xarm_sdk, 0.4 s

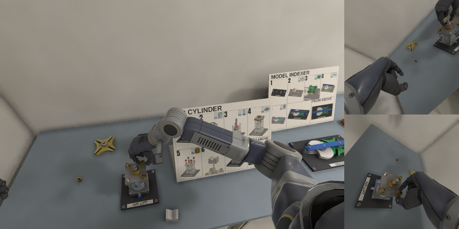R 473 -29 127, 0 -1 -100, 46 89 -1, 10, tips 16 29 124, 16 65 126, 7 43 70, -10 40 62, -22 40 55. L 397 333 232, 1 0 -100, -94 34 -1, 12, tips 15 -28 124, 15 -66 125, 7 -44 74, -10 -40 66, -21 -39 60. Base. Head -18 42. Camera 112 -25 672, 71 -23 -67, -31 -95 0
right.set_servo_cartesian([472.6, -29.3, 127.2, -179.5, 0.4, 152.5])
right.set_gripper_position(85)
right.move_thumb(15.8, 29.3, 124.0)
right.move_index(15.6, 64.6, 125.6)
right.move_middle(6.6, 43.2, 70.1)
right.move_ring(-10.0, 40.3, 62.2)
right.move_little(-21.9, 39.9, 55.2)
left.set_servo_cartesian([397.3, 333.4, 232.3, -179.7, 0.0, -110.0])
left.set_gripper_position(105)
left.move_thumb(15.1, -28.0, 124.2)
left.move_index(15.0, -65.8, 125.4)
left.move_middle(6.6, -43.8, 74.0)
left.move_ring(-9.9, -40.2, 65.9)
left.move_little(-21.4, -39.3, 59.7)
base.move(0.0, 0.0, 0.0)
head.move(-17.9, 42.0)

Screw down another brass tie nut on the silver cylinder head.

right.set_servo_cartesian([473.3, -28.8, 128.7, -180.1, 0.2, 192.6])
right.move_thumb(15.6, 29.4, 124.0)
right.move_index(14.6, 64.4, 125.6)
right.move_middle(6.6, 43.2, 72.1)
right.move_ring(-10.0, 40.4, 65.0)
right.move_little(-21.8, 39.6, 57.6)
left.set_servo_cartesian([397.6, 333.6, 232.1, -179.7, 0.0, -110.1])
left.set_gripper_position(98)
left.move_thumb(15.4, -27.7, 124.2)
left.move_index(14.7, -65.7, 125.3)
left.move_middle(6.6, -43.2, 73.7)
left.move_ring(-9.9, -40.1, 65.7)
left.move_little(-20.9, -39.2, 59.1)
base.move(-0.1, -0.1, 0.0)
head.move(-17.8, 42.0)
